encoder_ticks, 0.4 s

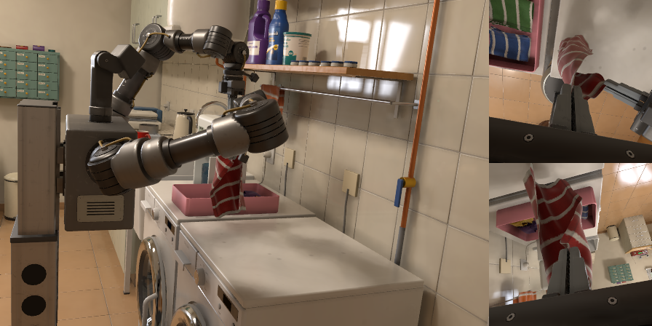R joints 117 36 -92 117 -37 22 104, 456 -9 1120, 2 77 -63, -100 0 -3, 2. L joints 155 0 -129 79 -72 69 -23, 475 88 1234, 3 -1 -100, 0 -100 1, 2. Torso joints 637. Base. Camera -46 -1429 1375, 35 92 -18, 94 -34 8
3376,2453,1006,3381,1626,2295,3227,2,3816,2048,584,2946,1227,2838,1787,2,637,0,0,2048

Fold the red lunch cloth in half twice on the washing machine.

3439,2439,991,3347,1558,2344,3204,1,3806,2061,618,2953,1206,2796,1984,0,636,0,0,2048
